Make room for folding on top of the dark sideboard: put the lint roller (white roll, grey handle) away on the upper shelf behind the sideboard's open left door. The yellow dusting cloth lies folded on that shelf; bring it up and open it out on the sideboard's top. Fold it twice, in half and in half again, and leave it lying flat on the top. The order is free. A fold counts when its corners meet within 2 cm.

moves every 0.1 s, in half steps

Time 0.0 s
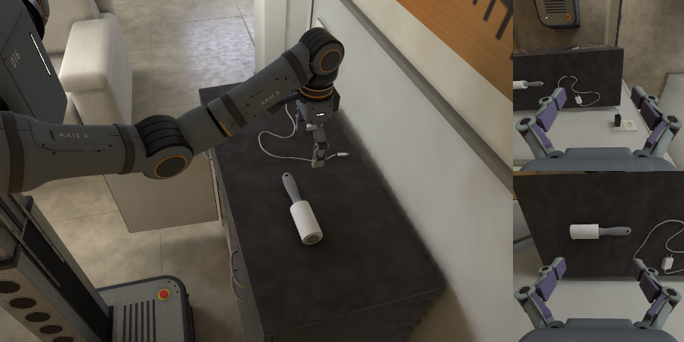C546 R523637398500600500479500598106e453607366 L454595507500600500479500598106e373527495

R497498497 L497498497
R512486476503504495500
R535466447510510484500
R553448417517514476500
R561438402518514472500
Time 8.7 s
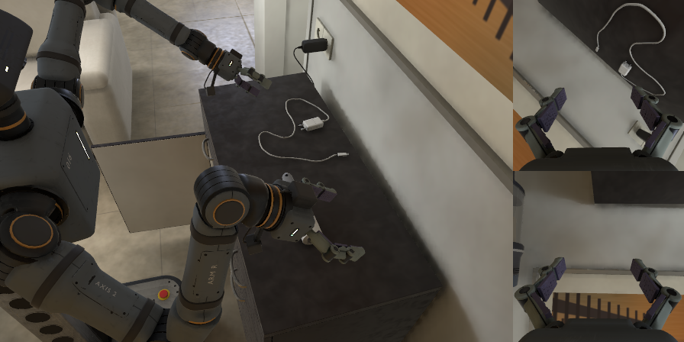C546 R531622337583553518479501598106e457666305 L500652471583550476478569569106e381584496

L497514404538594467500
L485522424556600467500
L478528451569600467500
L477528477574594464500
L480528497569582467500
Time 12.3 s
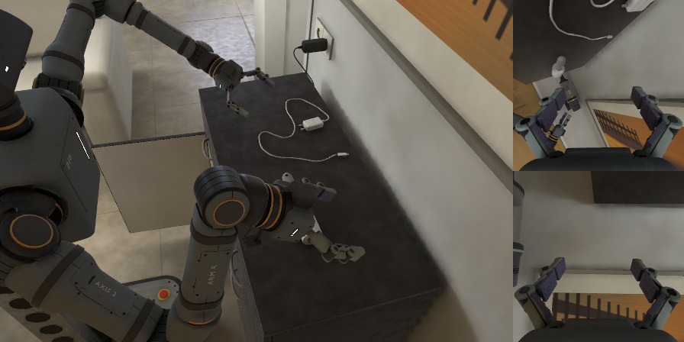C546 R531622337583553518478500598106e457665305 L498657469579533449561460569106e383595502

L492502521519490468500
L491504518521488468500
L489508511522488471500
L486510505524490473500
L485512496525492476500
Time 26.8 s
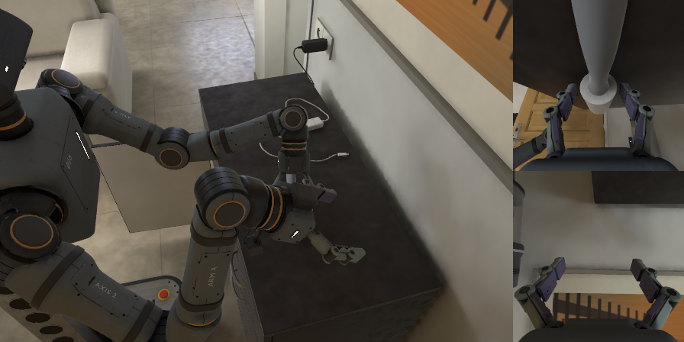C546 R531623336583553518479500598106e456665304 L517689397499581441600500499074e439665428

hold
L498498501500500500490
hold
hold
hold
L496498501501500498491
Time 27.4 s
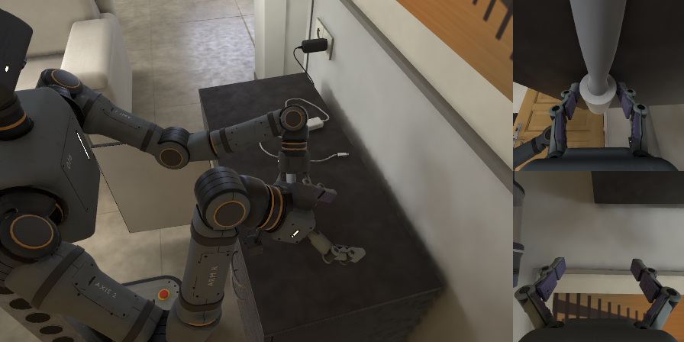C546 R531623336583553518479500598106e456665304 L518689397499581441600501499064e439664428

hold
hold
L498498501
hold
L498498501498500499490
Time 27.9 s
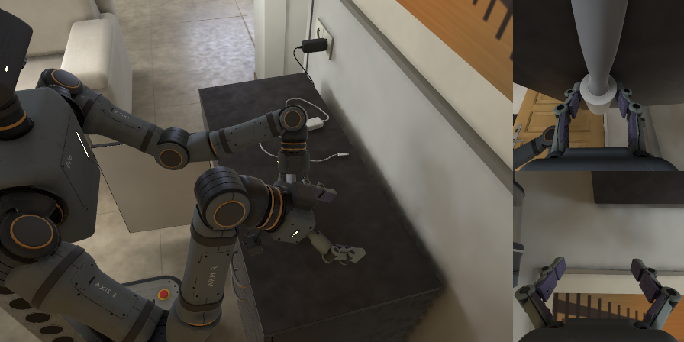C546 R531623336583553518479500598106e456665304 L517689397500581441600500499054e439665428

hold
hold
hold
L498498501500500500490
L498498501500500500490
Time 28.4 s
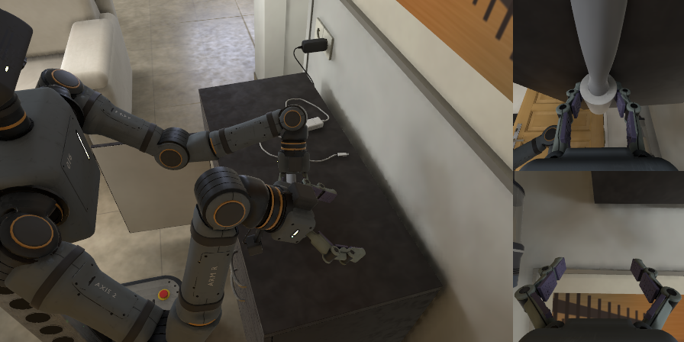C546 R531623336583553518479500598106e456665304 L517689397500581441600500499050e439665428

L498500501500500500490
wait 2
L495468503
L495440505498498499500
L486424513492494498500
L473434522485486496500
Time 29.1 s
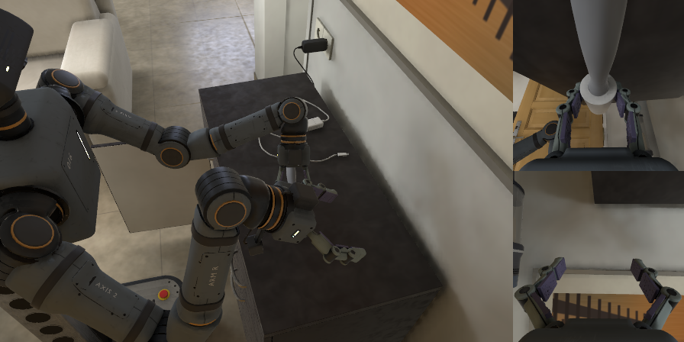C546 R531623336583553518479500598106e456665304 L517684398501581441600499500050e439664428

L460454535476478496500
L451468545469474494500
L445476550465472493500
L443480551465470493500
L435482551468472496500
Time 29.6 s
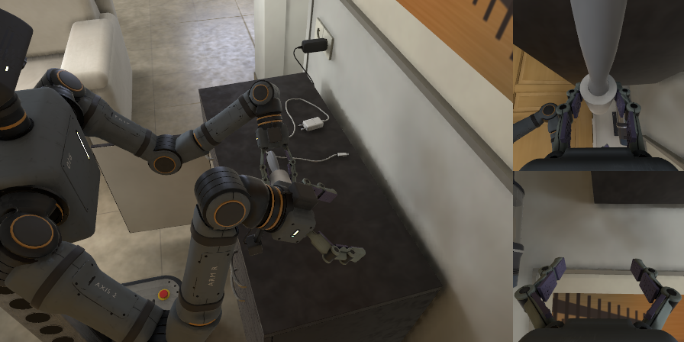C546 R531623336583553518478500598106e456665304 L508675407518566427598496521050e428679436

L423484550471476499500
L404490549479482503500
L388496549486488507500
L376504548493494511500
L370510546496496515500
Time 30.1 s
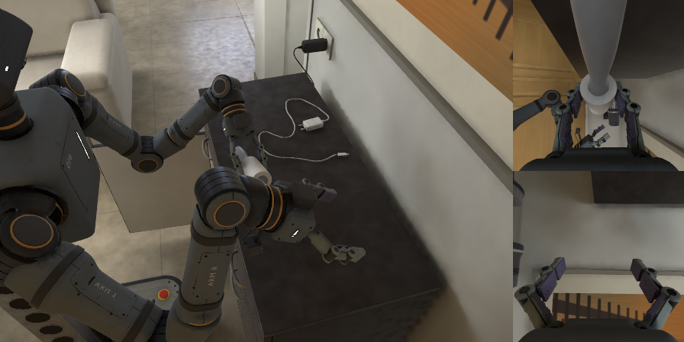C546 R531623336583553518478500598106e456665304 L491673417529556422594500535050e408691451

L368522544502496523500
L371534542506496531500
L378546540511494536500
L386556540514490539500
L402562540516486540500
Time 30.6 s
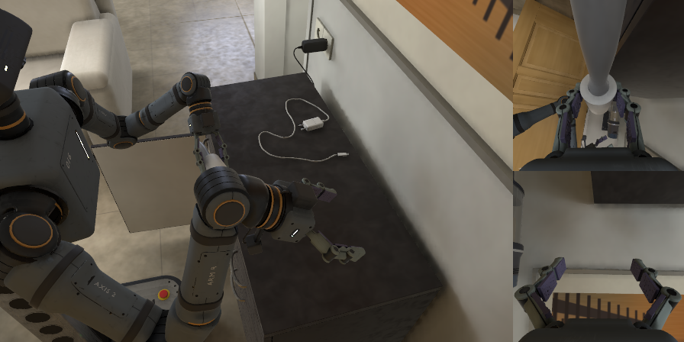C546 R531623336583553518478500598106e456665304 L462681427521565427589518541050e383689476

L415566539517482538500
L429570541517478536500
L437572541520474534500
L445572543520472532500
L449572544521470528500
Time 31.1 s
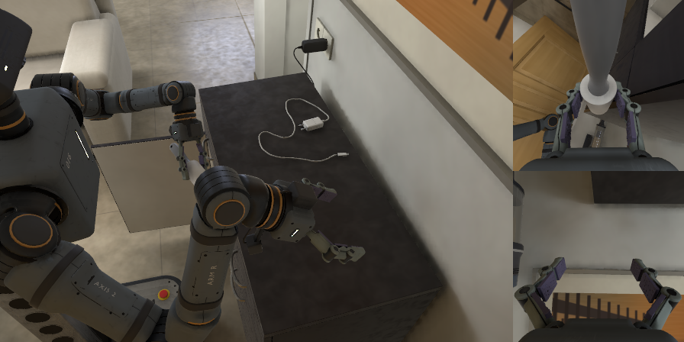C546 R531623337583553518478500598106e456665305 L449695434514577438576532557050e365674492

L455574544522468527500
L459574545521466522500
L463574546522464520500e470428535
L464574548523462516500e478428536
L465572547524462512500e485432531
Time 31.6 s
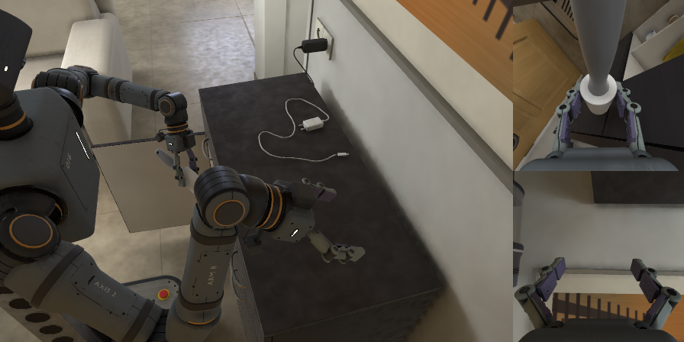C546 R531623337583553518479500598106e457666305 L440713445513589456550533580050e357658500

L467572547522460510500
L468570549523460506500
L470568550522460502500
L472564551523460498500
L474560549522460495500
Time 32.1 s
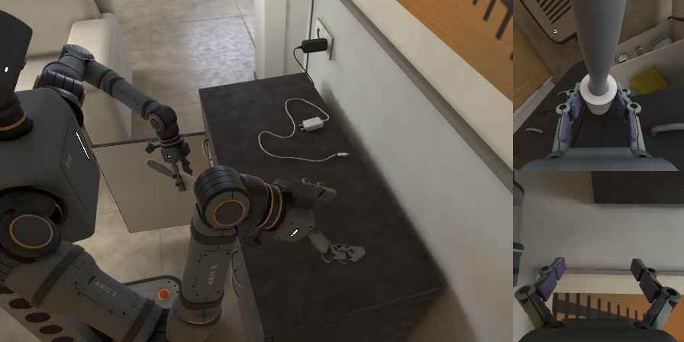C546 R531622337583553518479501598106e457666305 L434729456519595476522519596050e355645505

L476556550521458491500
L478550550520458489500
L480544551519460484500
L482540551517462482500
L482536551516462479500
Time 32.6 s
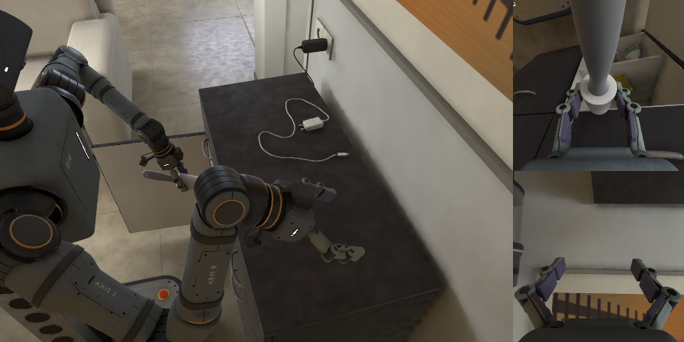C546 R531622337583553518479501598106e457666305 L430740467532595497494505600050e349647502

L482532551516462477500
L484528552515462475500
L486524552515464473500
L488518553514466471500
L490514553515466469500
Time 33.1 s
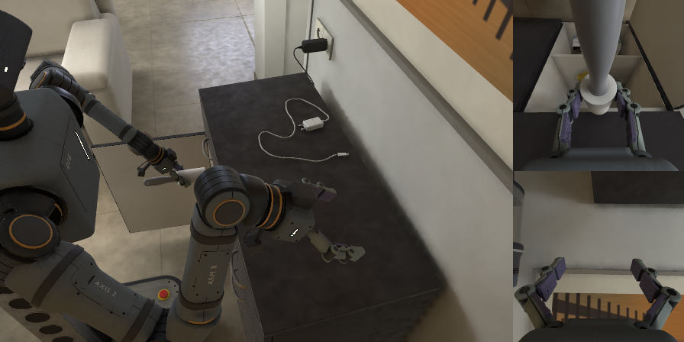C546 R531622337583553518479501598106e457666305 L427747478547587518467499594050e337654493

L492510554513466466500
L490508551513468468500
L493502535510478478500
L495500517
hold
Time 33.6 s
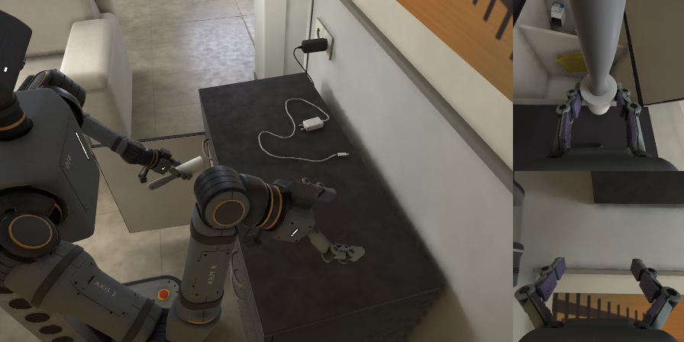C546 R531622337583553518479501598106e457666305 L426749487557575533450500587050e328660483

hold
hold
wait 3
L502496499
hold
hold
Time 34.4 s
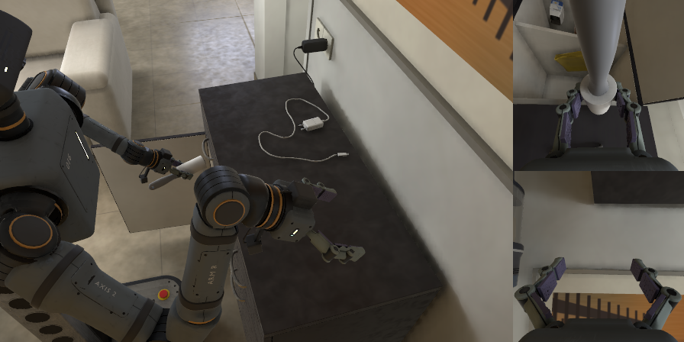C546 R531623337583553518479501598106e457666305 L427748487557574534449500586050e328661482

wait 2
R498500499 L498500499
R498508499e500510500 L498508499e500508500
R498520499e500522500 L498518499e499520502
R497532497e501534498 L498532499e501532504
R499544498e501546498 L498544499501500498500e499546498
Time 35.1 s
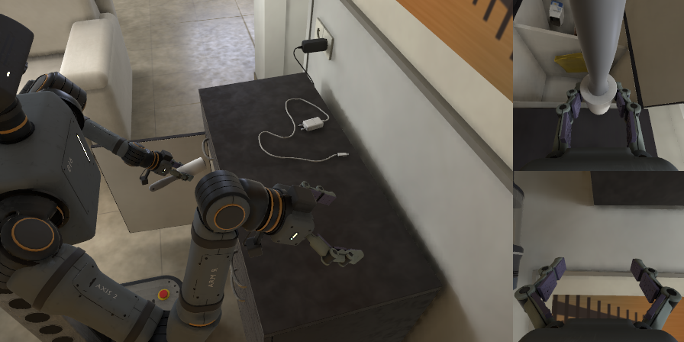C546 R531625337583553518479500598106e457669305 L426751487557574534449500586050e328664482

R499556498e497554495 L498556499e495560488
R498564499e493560494 L499562498e493570480
R496560499e495558497 L498558499e497564487
R496554499e499554498 L498554499e499558496
R498548499e500552500 L500550500e501552502
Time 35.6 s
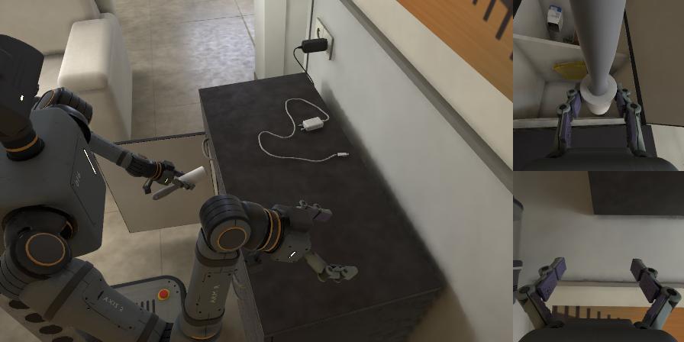C546 R531637337583553518479500598106e456681304 L426763487558574534449500586050e327677480

R498550499e500552500 L500550500e500554500
R499548498e500550500 L501548498e502552501
R499550498e500552500 L499550498e500552500
R499548498e502552501 L499548498e503550505
R498550499e501552502 L498550499e501552504
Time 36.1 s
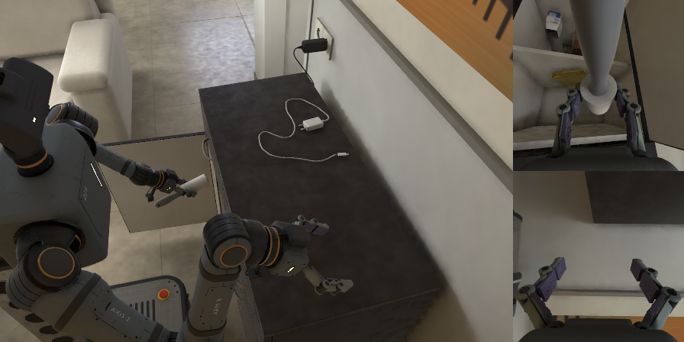C546 R531649336583553518479500598106e456692304 L426775487558574534449500586050e327688479

R498552499e500554500 L498550499e501552502
R498552499e500554500 L498552499e501554498
R498552499e500554500 L498552499e501554498
R498550499e500552500 L500550500e502554501
R498548499e502550501 L500548500e503550505
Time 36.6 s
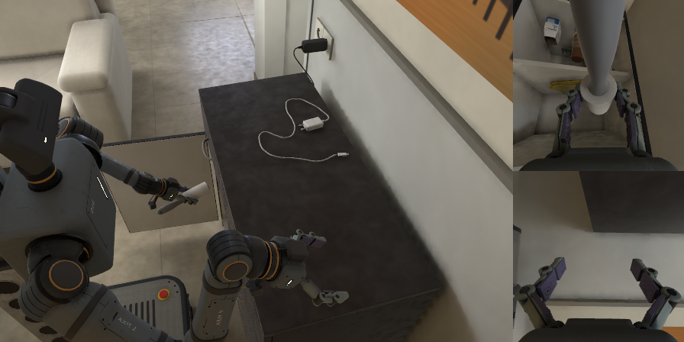C546 R531661337583553518478500598106e456703304 L426787487558574534449500586050e327699479

R498548499e502550501 L500548500e503550505
R498550499e500552500 L499548498e501552502
R498552499e500552500 L499550498e500552500
R499550498e502552501 L498548499e501550502
R499542498e505546503 L498542499e505542514
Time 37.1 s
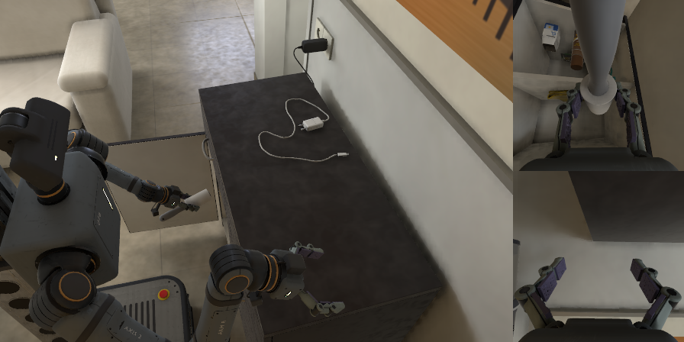C546 R531671337583553518478500598106e456714304 L426797487558574534449500586050e327710480

R498532499e509538506 L498532499e508530523
R498518499e507524506 L498520499e507518519
hold
hold
hold
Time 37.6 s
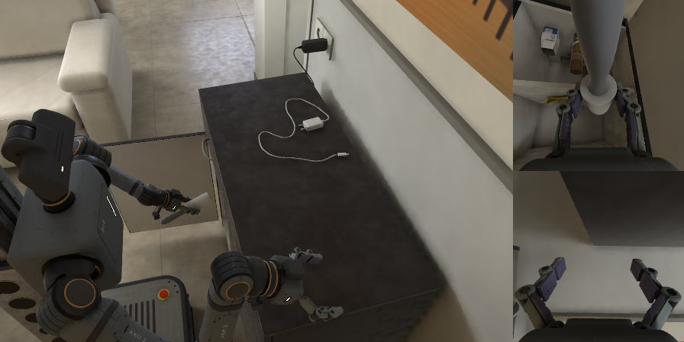C546 R531676337583553518478500598106e457719305 L426802487558574534449500586050e328714483

L535500524
R498500499 L572500550
L600500568
L607500574499500502500
L607500574
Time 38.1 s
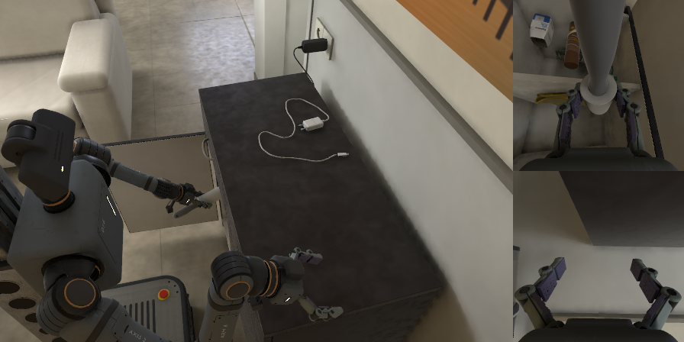C546 R531676337583553518479501598106e457719305 L438803495558574534449500586050e336723483

L607500574
L607500574
L608500574
L608498574
L607498572
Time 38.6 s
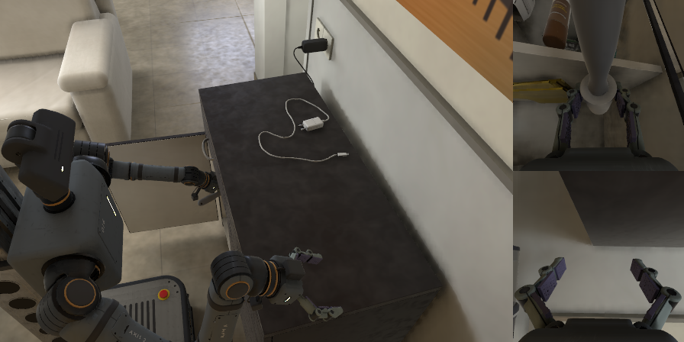C546 R531676337583553518479501598106e457719305 L464804513557575533450500586050e354738479

L600500566500500500500
L594502560
L585504554499498502500
L576506547499498502500
L561508537
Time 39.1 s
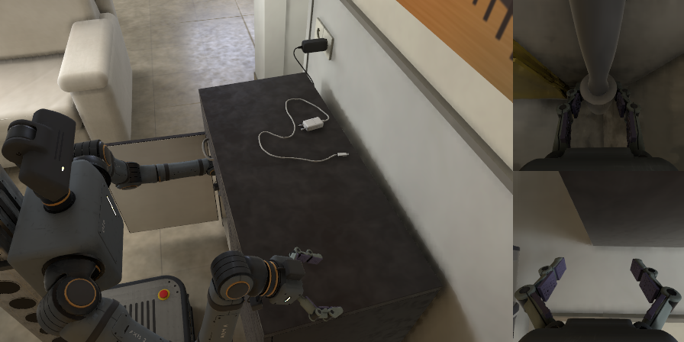C546 R531676337583553518479501598106e457719305 L484805526556576533449500586050e379743476

L543512524499500502510
L524510512
L509504506500500500513
L499500502
hold
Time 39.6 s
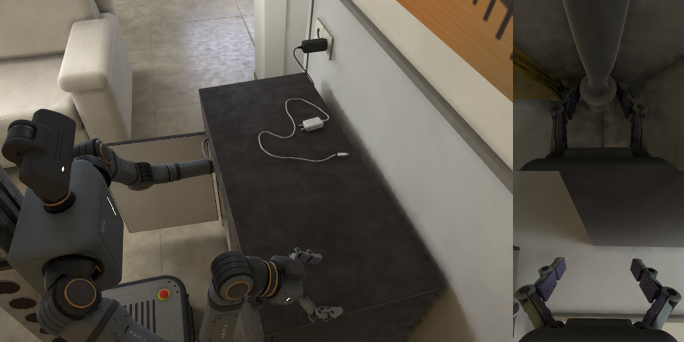C546 R531676337583553518479501598106e457719305 L490807529556576532449500586063e388743475

hold
L498498499502500501511
L498496499
L495492497
L470484482
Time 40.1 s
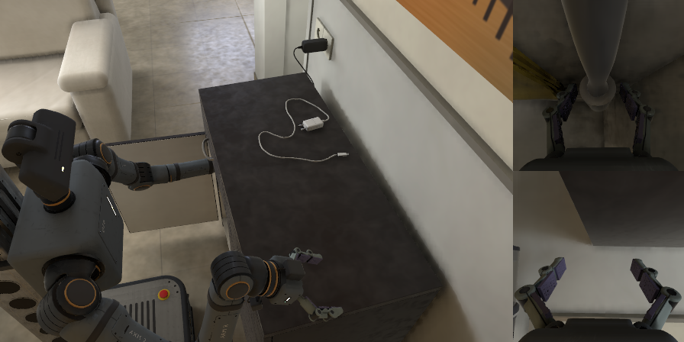C546 R531676337583553518479501598106e457719305 L490807529556576533449500586074e387743475

L443476466501500498500
L423462457504500493500
L425452449506502487493
L444446431508506486500
L465446412506510485487
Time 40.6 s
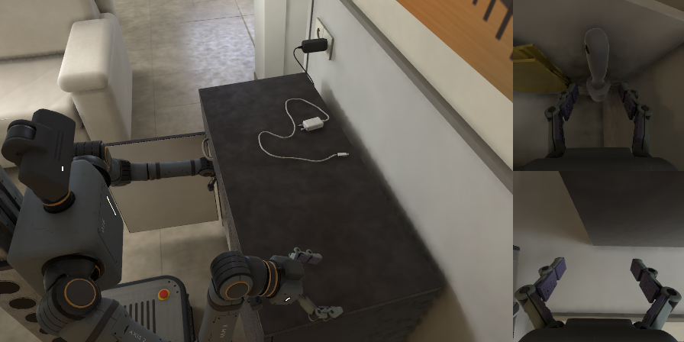C546 R531676337583553518479501598106e457719305 L476799520560572535450499586068e366741478

L491454394505512489500
L510464387505512491494
L529480382502512492500
L542492383502512494494
L552500383501510496500
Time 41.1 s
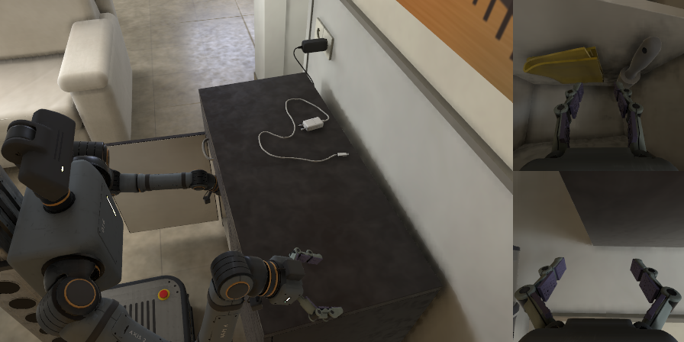C546 R531676337583553518479501598106e457719305 L479793497568566532457500590051e360747467

L556504382501510496495
L556504382501510496500
L553504388501508496500
L538502421501506498500
L520500458
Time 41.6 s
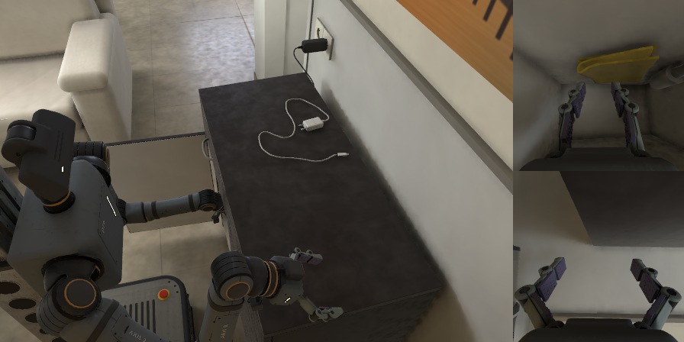C546 R531676336583553518479500598106e457719305 L490794473571565529462499593046e370755441

hold
hold
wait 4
L498500501
hold
hold
